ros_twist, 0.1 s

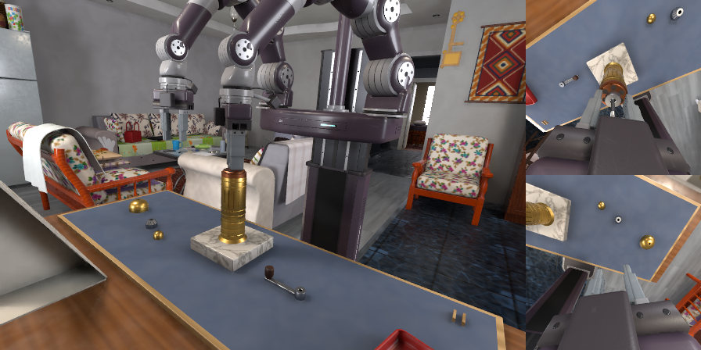R 444 -236 252, 0 0 -100, 49 -87 0, 36. L 466 13 223, 0 0 -100, -61 -79 0, 40. Base. Camera 894 413 344, -78 -58 -25, -61 79 5

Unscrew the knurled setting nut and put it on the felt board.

right_twist: {linear: {x: 0.000, y: 0.000, z: 0.000}, angular: {x: 0.00, y: 0.00, z: 0.00}}
right_gripper: {position: 0.036}
left_twist: {linear: {x: 0.000, y: -0.001, z: 0.003}, angular: {x: -0.02, y: 0.01, z: -2.06}}
left_gripper: {position: 0.040}
cmd_vel: {linear: {x: 0.000, y: 0.000}, angular: {z: 0.00}}
